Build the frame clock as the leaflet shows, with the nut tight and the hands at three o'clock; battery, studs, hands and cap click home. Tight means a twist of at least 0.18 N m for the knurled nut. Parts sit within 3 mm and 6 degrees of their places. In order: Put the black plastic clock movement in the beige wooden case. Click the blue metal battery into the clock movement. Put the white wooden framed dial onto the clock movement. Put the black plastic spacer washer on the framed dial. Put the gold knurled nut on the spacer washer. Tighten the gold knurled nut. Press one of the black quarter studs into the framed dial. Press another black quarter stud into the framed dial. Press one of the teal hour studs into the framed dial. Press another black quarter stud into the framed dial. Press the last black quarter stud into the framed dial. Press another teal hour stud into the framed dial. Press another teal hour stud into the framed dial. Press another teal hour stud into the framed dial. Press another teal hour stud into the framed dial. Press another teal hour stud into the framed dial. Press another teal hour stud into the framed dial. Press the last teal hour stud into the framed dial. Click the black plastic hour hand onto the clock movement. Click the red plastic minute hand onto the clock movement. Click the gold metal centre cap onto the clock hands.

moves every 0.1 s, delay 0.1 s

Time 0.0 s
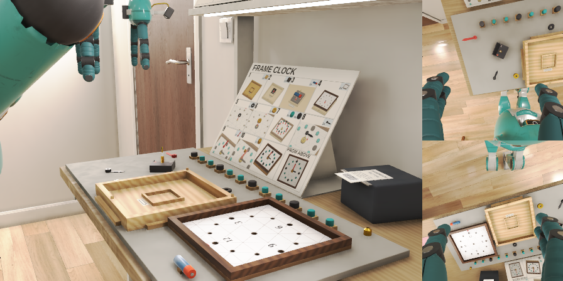C512 R447509436500600500475500597126t500425646i512574647m488574647e457487372 L454511529501600500526500404126t500575645i512426647m488426647e397488562

hold
B501498502
B503493508
B505485516
B507478524
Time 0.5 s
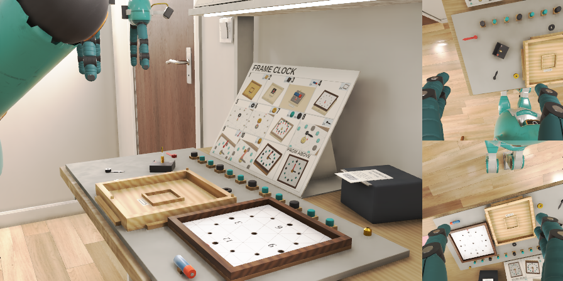C512 R448509436500600500474500596126t500425646i512574647m488574647e459487372 L454511529501600500528500404126t500575645i512426647m488426647e397488561

B510473530
B511469534
B512468536
B512468536
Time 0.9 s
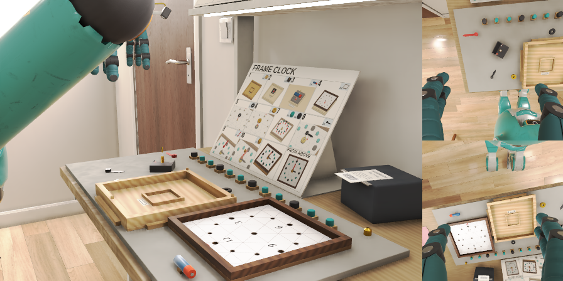C512 R455509434500600500465500594126t500425646i512574647m488574647e471487371 L453511528501600500537500407126t500575645i512426647m488426647e393488555

B512470534
B510473530
B508478524
B505484517
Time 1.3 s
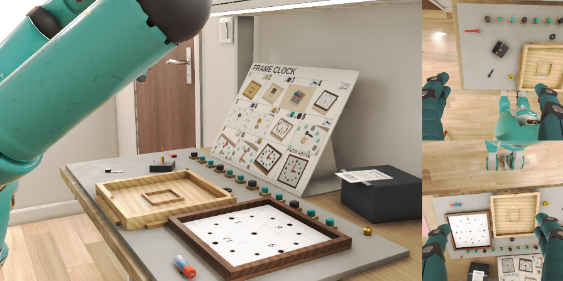C512 R464509433499600500456500590126t500425646i512574647m488574647e486487372 L452511526501600500546500411126t500575645i512426647m488426647e390488547

B503492509
hold
hold
hold
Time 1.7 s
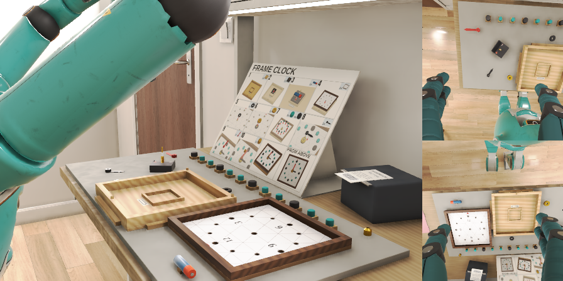C512 R466509433499600500454500589126t500425646i512574647m488574647e491488373 L452511526501600500548500412126t500575645i512426647m488426647e389488544

hold
hold
hold
hold
R500498500 L500498500
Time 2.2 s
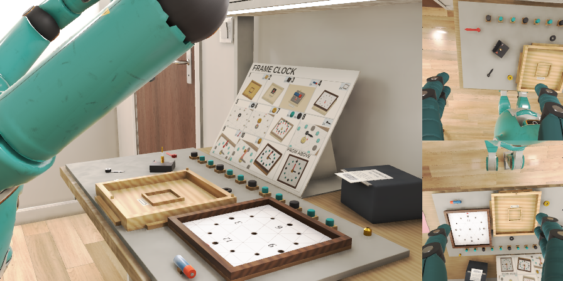C512 R466509433500600500454500589126t500425646i512574647m488574647e490487373 L452511526501600500548500412126t500575645i512426647m488426647e389488544

R499493499e497492498 L499492499e499493499
R499485499e496484497 L499485499e498485498
R499478500e495478498 L499478499e498479497
R499474500500500499500e495477500 L500474500500500499500e499477496
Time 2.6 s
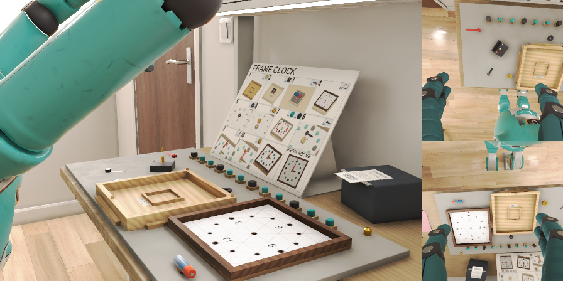C512 R465504433500600500454500589126t500425646i512574647m488574647e489484373 L452506525501600500548500412126t500575645i512426647m488426647e389485544

R500474500e495477500 L500473500e500477495
R500477500e496479499 L500477500e500479496
R500480500e496480498 L500480500e500480497
R500482500e497480497 L500482500e499480498
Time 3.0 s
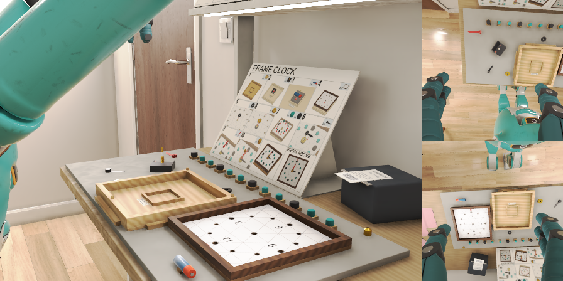C512 R465494433500600500454500589126t500425646i512574647m488574647e487474373 L452495525502600500548499412126t500575645i512426647m488426647e388475542

R500479500e496479498 L500479500e499478497
R500479500e497479498 L500479500e499479497
R500480500e497480498 L500480500e499479497
R500480500e497480498 L500481500e500480497
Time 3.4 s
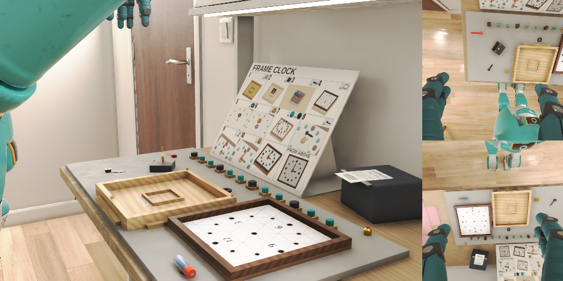C512 R465486433500600500454500589126t500425646i512574647m488574647e485465372 L451487525502600500548499412126t500575645i512426647m488426647e388466540

R501482501e498482498 L501483500e500481498
R501488501e499483497 L501489501e499483500
R502496501500500501500 L502496501500500501500e500490500
L501501501
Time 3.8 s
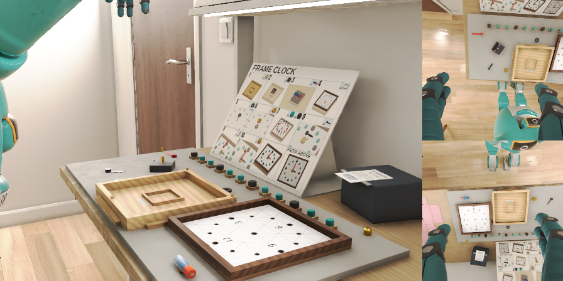C512 R465478433500600500454500589126t500425646i512574647m488574647e484457371 L452480525502600500548500412126t500575645i512426647m488426647e387458540

hold
hold
hold
hold
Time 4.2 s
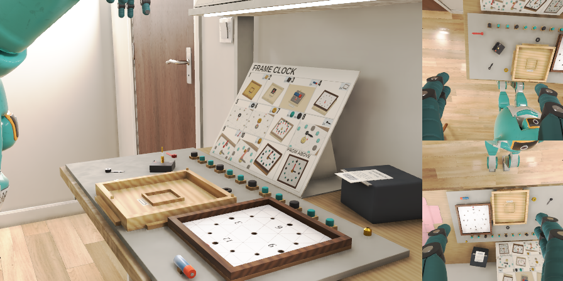C512 R466479433499600500454500589126t500425646i512574647m488574647e485457371 L452481526501600500548500412126t500575645i512426647m488426647e388458540

R500500500
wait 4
R501507497t500503500i500497500m500497500 L501507500500506500500t500497500i500503500m500503500
R504518492500499500500t500512500i500489500m500489500 L503516500500513500500t500488500i500512500m500512500
R508532485500498500500i500488500m500488500 L506531499500524500500t500488500i500512500m500512500
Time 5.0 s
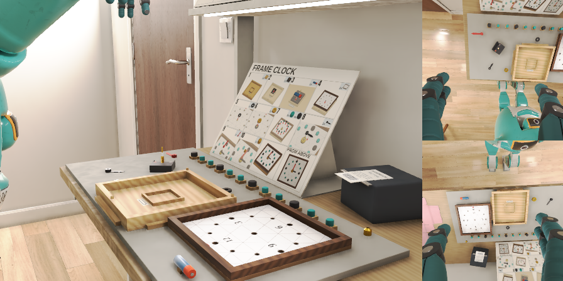C512 R466480433500600500454500589126t500426646i512573647m488573647e485457370 L452481526501600500545500411126t500575646i512427647m488427647e388458540

R510544479500497500500t500510499i500489499m500489499 L508544498500534500500t500489500i500511500m500511500
R512552476500497500500t500507499i500490499m500490499 L509554498499542500500t500493500i500511500m500511500
R512554475500497500500t500506500i500489500m500489500e504526462 L510558498499546500500t500494500i500511500m500511500e501523513
R512555475500497500500t500506500i500488500m500488500e500525461 L511560498499548500500t500495500i500511500m500511500e503522511
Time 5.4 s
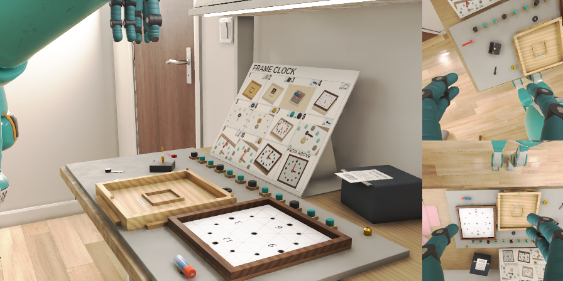C512 R470498425500600500451500587102t500439645i512559647m488559647e489467358 L455499525500600500499500400103t500561646i512441647m488441647e388466545

R512555475500496500500t500506500i500487500m500487500e497525462 L510560498499548499500t500494500i500511500m500511500e506523510
R512555475500496500500t500507500i500488500m500488500 L510561498499548499500t500493500i500504500m500504500e507525509
R512554475500497500500t500508500i500489500m500489500 L510561499500548499500t500492500i500504500m500504500e509525507
R512554475500497500500t500509500i500495500m500495500 L511560498500548499500t500491500i500504500m500504500
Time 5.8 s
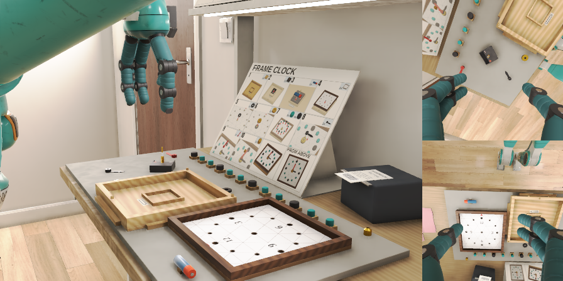C512 R475522414500600500446500584081t500446645i512544646m488544646e488478342 L460526524500600500434500425084t500554646i512453647m488453647e390477550

R512555475500497500500t500509500i500496500m500496500 L510559498500547500500t500501500i500502500m500502500
R512555475500497500500t500509500 L509552498500542500500t500489499i500512499m500512499
R511554476500497500500t500501500i500496500m500496500 L507543499500534499500t500498500i500501500m500501500
R510550477500497500500t500512499i500488499m500488499 L505527499500523499500t500497500
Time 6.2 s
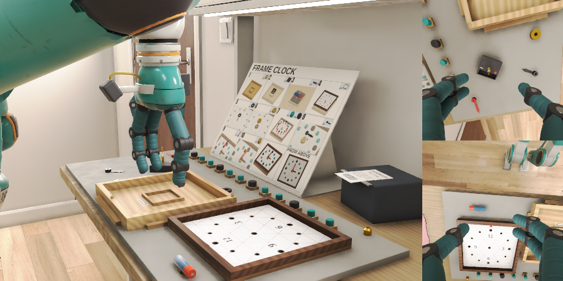C512 R480543404500600500443500582066t500455646i512539647m488539647e483486329 L464548524499600500403500477076t500549646i512456647m488456647e396488552

R509543480501497500500t500502500i500499500m500499500 L502514500500512500500t500501500i500496500m500496500
R506529487t500513498i500494499m500494499 L501505500500505500500
R503515493500499499500t500499500i500506500m500506500 Le500496499
hold
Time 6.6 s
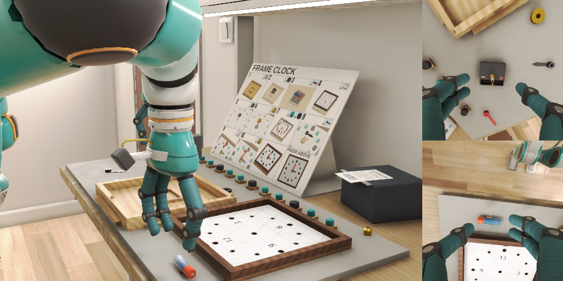C512 R484563395499600500440499580053t500463645i512532646m488532646e479490322 L466559524500600500400500506070t500545646i512457647m488457647e397492552

R501501499t500495501
hold
hold
L501504500499500500500
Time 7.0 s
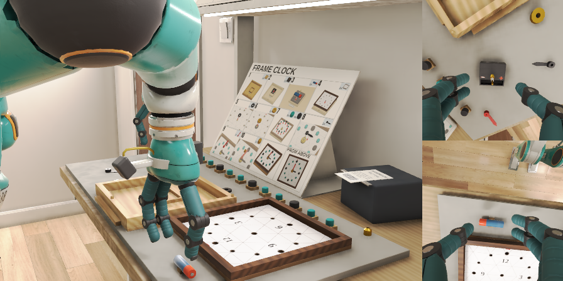C512 R485566394500600500439500579058t500462645i512537646m488537646e479490321 L466559524500600500400500507070t500544646i512457647m488457647e397491552

L501510501
L500517501
L500523500
L500525500
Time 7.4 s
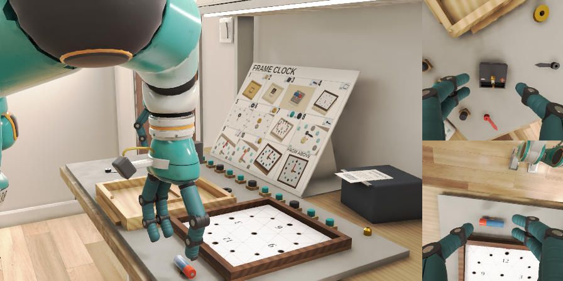C512 R485566394500600500439500579058t500462646i512537646m488537646e479490321 L466562524500600499400500507070t500544646i512457647m488457647e398493552

L500523500
L500515500
L500508500t500496500i500504500m500504500
L500504500t500488500i500512500m500512500
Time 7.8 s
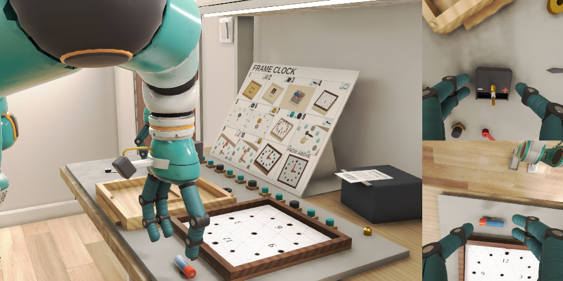C512 R485566394500600500439500579058t500462646i512537646m488537646e479490321 L466572524500600500400500507070t500544646i512457647m488457647e399497552

L500503500i500512500m500512500
Lt500498500i500502500m500502500
Lt500494498i500504499m500504499
Lt500489498i500508499m500508499
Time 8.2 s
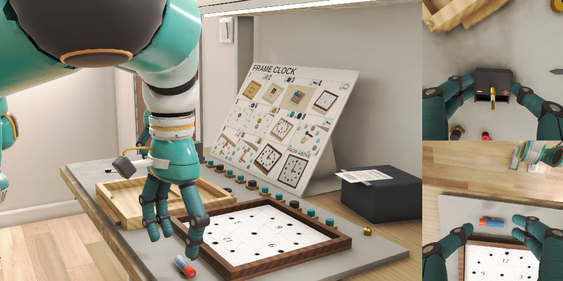C512 R485566394500600500439500579058t500462646i512537646m488537646e479490321 L466573524500600500400500507053t500536646i512466647m488465647e399498552

Lt500486497i500511498m500511498
hold
L500500500t500486497i500511498m500512498
hold
L500499500
L500495500
L500489499
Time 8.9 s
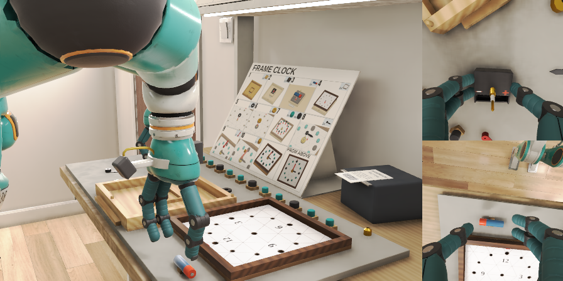C512 R485566394500600500439500579058t500462646i512537646m488537646e479490321 L466573524500600500400500507051t500534645i512466646m488466646e399498552

L501480496500496500500
L501474490500489500500
L503479479500478500500
L504488470500467501500e514490492
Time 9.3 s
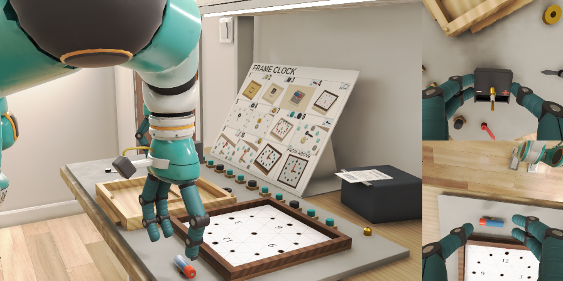C512 R485566394500600500439500579058t500462646i512537646m488537646e479490321 L466565522500600499400500500051t500534645i512466646m488466646e399495552

L505495462500459501500e520491488
L505498458501454501500e523494486
L505500457501452501500e524494485
L505501457500451500500
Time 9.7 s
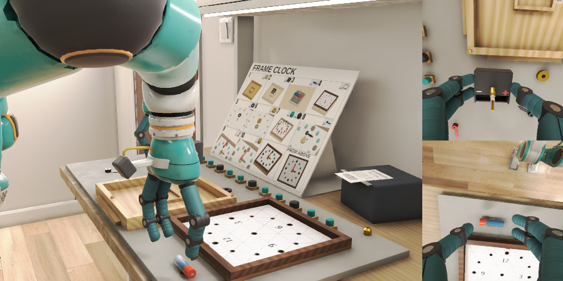C512 R485566394500600500439500579058t500462646i512537646m488537646e479490321 L468562506500600500416500445051t500534645i512466646m488466646e407491547

L506499457500451500500
L506499456500451500500
L505500456500452500500
L505501458500453501500e525493475
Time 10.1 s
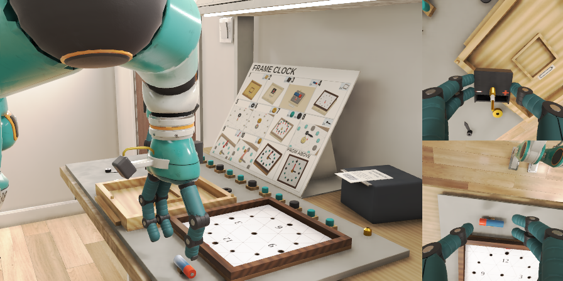C512 R485566394500600500439500579058t500462646i512537646m488537646e479490321 L471562488500600500473500404051t500534645i512466646m488466646e418490538

L505507462500456501500e523495474
L504512467500463500500
L502512478500475500500
L502506488500486500500
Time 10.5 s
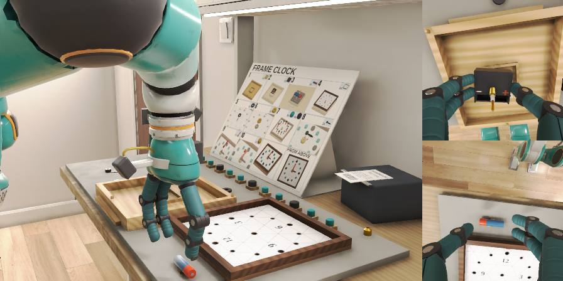C512 R485566394500600500439500579058t500462646i512537646m488537646e479490321 L473565471500600500535500406051t500534645i512466646m488466646e428488528

L501503496499493500500
L500501499
hold
hold
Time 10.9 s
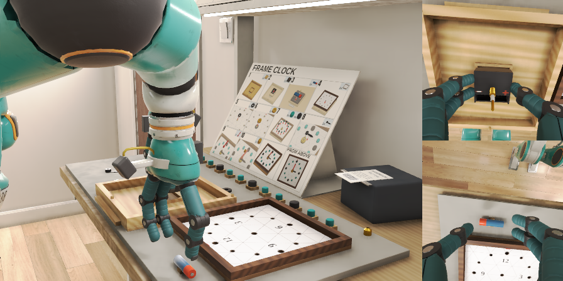C512 R485566394500600500439500579058t500462646i512537646m488537646e479490321 L473567468500600499548499412051t500534645i512466646m488466646e429489526

L499501499501501499500
L499503499502501498500
L499504499502500498500
L499505499502500498500
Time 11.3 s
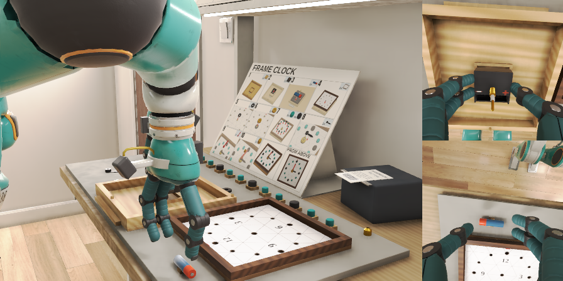C512 R485566394500600500439500579058t500462646i512537646m488537646e479490321 L473567467501600500547499412051t500534645i512466646m488466646e430489525

L499506499
L499506500
L500506500500500499500
L500505500
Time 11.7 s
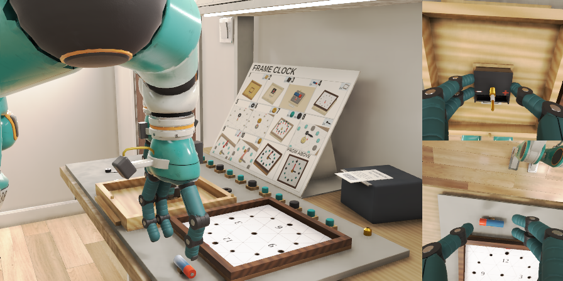C512 R485566394500600500439500579058t500462646i512537646m488537646e479490321 L473570467503600502547500412051t500534645i512466646m488466646e430490525

L500505500
L500504500
L500500500
hold
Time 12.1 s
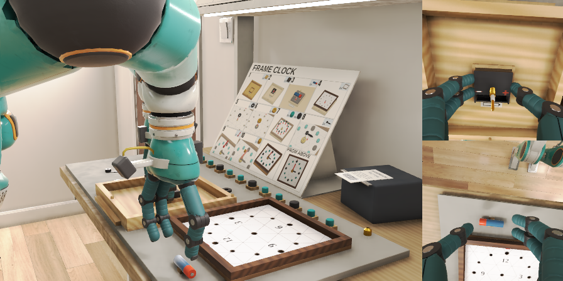C512 R485566394500600500439500579058t500462646i512537646m488537646e479490321 L473571467504600502547500412051t500534645i512466646m488466646e430491525

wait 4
L500501500
L500502500t500490498i500508499m500508499
R503501501 Lt500497500i500503500m500503500
R506504502 Lt500501500i500499500m500499500
R505511501 L500501500t500502500i500498500m500498500
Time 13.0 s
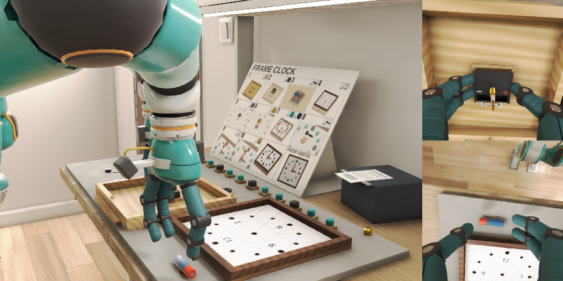C512 R486566394500600500439500579058t500462646i512537646m488537646e479490322 L473571467504600502547500412052t500535645i512466646m488466646e430491525

R503517501 Lt500503500i500496500m500496500
R501518500 L500497500499500502500t500504500i500495500m500495500
R500517500 L500491500498500503500t500507500i500493500m500493500
R500511500 L500482500498500503500
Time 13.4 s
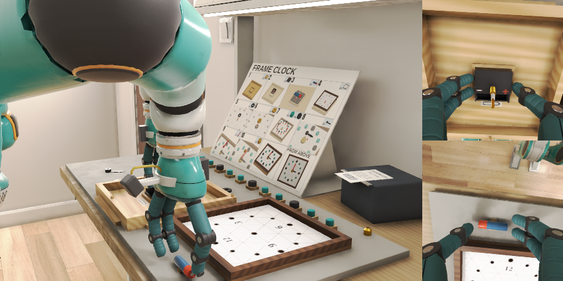C512 R487573394500600500439500579058t500462646i512537646m488537646e481493323 L473571467502600501547500412060t500539646i512462646m488463646e430491525

Rt500504500i500496501m500496501 L500474501t500495500i500505500m500505501
R499501500t500511500i500489501m500489501 L500469501t500488500i500512500m500512500
R499502500t500504499i500498500m500498500 L499470502500497500500
Rt500502500i500498500m500498500 L495478506500490500500t500488500i500512500m500512500
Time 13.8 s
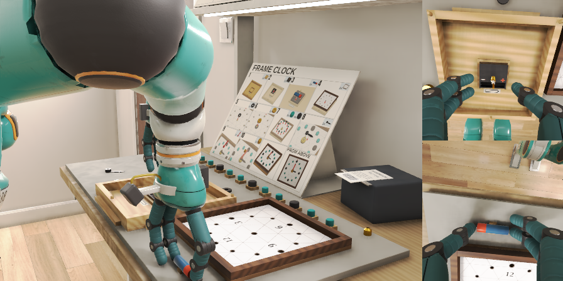C512 R486575394500600500439500579048t500467646i512533647m488532647e481494323 L472559467500600500547500412052t500535646i512466647m488466647e429486526

Rt500501500i500494500m500499500 L490487511500481501500t500497500i500502500m500502500
Rt500500501i500495500m500499500 L483495517500469501500t500494498i500504499m500504499e483488514
L479499524501459500500t500499500i500501500m500501500
Rt500499500i500495500 L476500527501454500500t500496500i500503500m500503500
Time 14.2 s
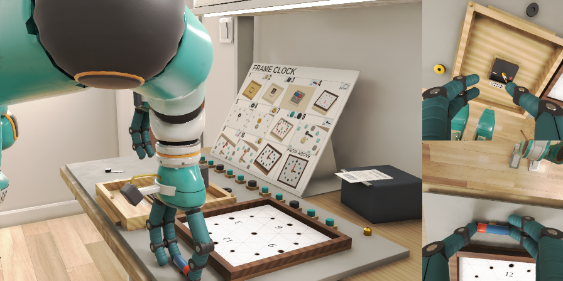C512 R486575394500600500439500579047t500468646i512531647m488532647e481494323 L468554472500600500570500428039t500528645i512472646m488472646e423481530

R500501500t500504499i500498499m500497499 L474501527500453501500t500499501
R500497500t500507498i500496499m500494499 L474502527500452501500t500498500m500501500
R500490500t500510498i500495499m500492499 L475503527501452501500t500495498i500504499m500504499e471491517
R499478504 L478502524501457501500t500498500i500501500m500501500
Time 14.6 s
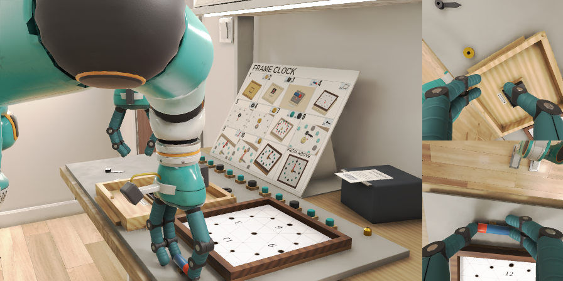C512 R487574394500600500439500579042t500470645i512527646m488531646e481494323 L456555485500600500600500499033t500525645i512475646m488475646e411478540

R497468511i500496500m500490499 L481501520500464500500t500496499i500503499m500503499
R493463526t500507499m500489498 L487500514500475500500t500502501i500499501m500499501
R489465542i500497500m500488498 L493500509500486501500i500500501m500500501
R486477553t500508499e534501553 L497500504500494501500
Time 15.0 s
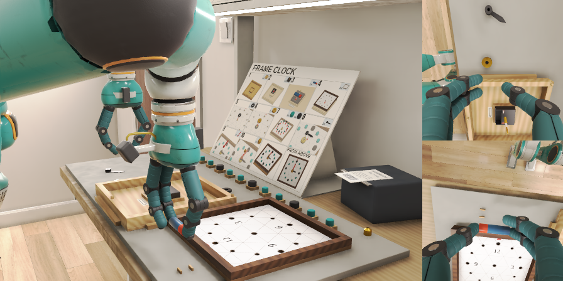C512 R484560402500600500439500579038t500472645i512523646m488532647e483491326 L449555493501600500590500544029t500523645i512476646m488477646e400476545

R484490558
R483497559 L500500500
R483500560
R483500560e513503569
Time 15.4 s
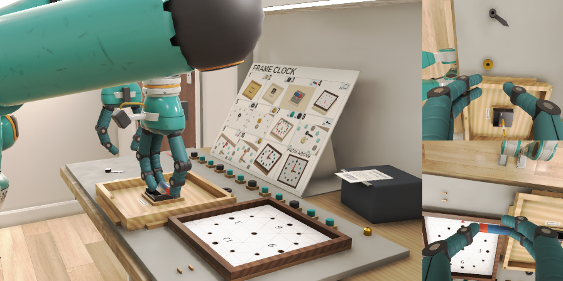C512 R477556427500600499439501579037t500472646i512521646m488532647e497493352 L448555493500600500588500547031t500524645i512476647m488476647e399476546

R483500560
R483501558t500507498m500490498
R484505554i500501500
R488514542t500506498
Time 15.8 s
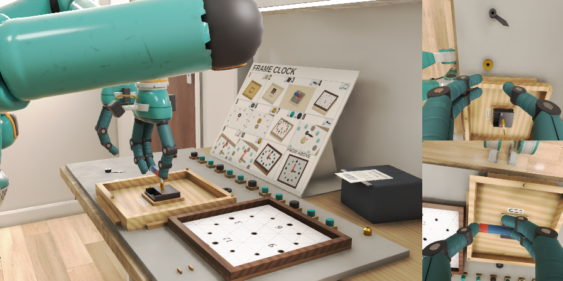C512 R471556450500600499439501579037t500472646i512521646m488532647e501495382 L448556493500600500588500547031t500524645i512476647m488476647e399476546

R492525527m500489498
R496526513t500507498i500500499m500488497
R499519504t500508498i500499499
R500510500m500487497e501504499
